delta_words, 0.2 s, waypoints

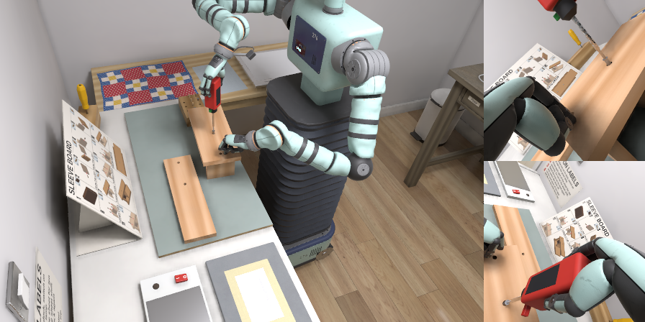R -59 703 1027, -3 100 2, -68 -1 -74, 36, tips 10 13 104, 18 60 105, 5 64 106. L -10 878 924, -33 93 15, 93 35 -13, 0, tips 18 -37 68, 14 -40 105, 5 -37 62. Base. Camera 1867, 3 70 71, 100 -5 0

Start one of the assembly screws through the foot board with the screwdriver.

R left 2 down 6 cw 1 close 16t517551472i499467485m500475490 L left 1 down 8 tipright 1t500500500i499499500m500500500 B500500500
